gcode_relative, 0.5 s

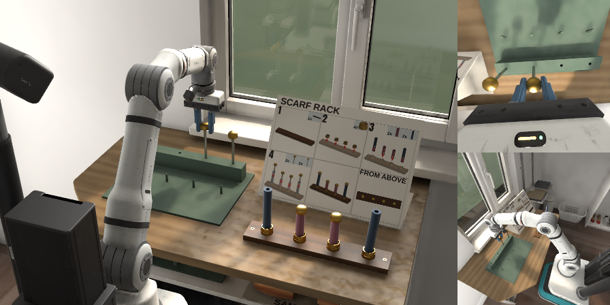R 644 36 163, 0 0 -100, 1 100 0, 29. Base. Camera -860 -609 1038, 81 31 -51, 35 -94 -1

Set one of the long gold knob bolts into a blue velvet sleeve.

G91 G1 X-27.5 Y-11.0 Z85.1 A0.0 B0.0 C0.0 S0.1
